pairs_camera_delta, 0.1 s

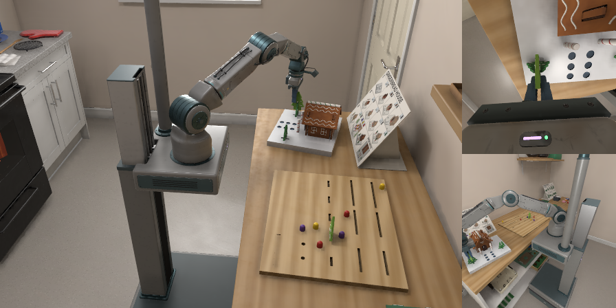R 300 -258 1992, 1 84 55, -34 52 -78, 6. Base. Camera 984, -1 -84 -55

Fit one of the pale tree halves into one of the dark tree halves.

position x=+0 y=+3 z=+2 grip=-3 | base forward=+0 left=+0 turn_left=+0.0
